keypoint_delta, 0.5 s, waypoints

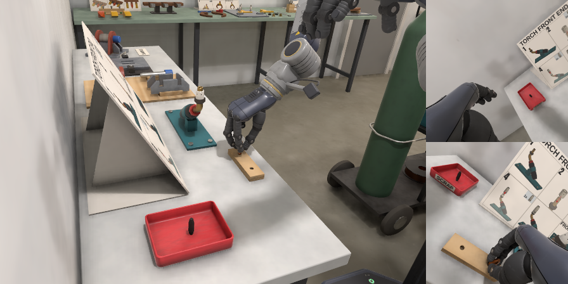R 85 384 655, -9 100 -3, -94 -9 -34, 1, tips 15 37 124, 24 51 125, 6 54 125, -10 42 60, -22 40 54. L 168 62 403, 0 100 0, 94 0 33, 96, tips 15 12 123, 21 -106 124, 4 -106 125, -13 -107 122, -28 -104 102. Base. Camera 421, 2 50 87, 100 -5 0

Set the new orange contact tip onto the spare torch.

R499476499496499499505500502t501506498i499498499m500497499r500499501l501500499 L500500500
